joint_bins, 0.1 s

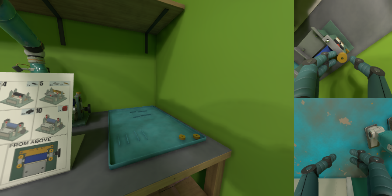R joints -1 34 -76 53 -31 -19 37, -83 -337 347, 0 0 -100, 34 94 0, 33, tips 0 -26 146, 12 24 147, -12 24 147. L joints 34 117 -88 43 -18 75 41, 134 829 974, 0 0 -100, -42 91 0, 32, tips 0 25 145, 12 -24 146, -12 -24 147. Torso joints 449. Base. Head 46 11. Camera 170 67 1046, 68 70 -19, 72 -70 0

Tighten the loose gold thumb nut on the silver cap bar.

128 128 128 128 128 128 128 67 128 128 128 128 128 128 128 128 128 128 128 128 128 128 128 128 47 128 128 128 128 129 128 128 128 128 128 128 128 128 128 128
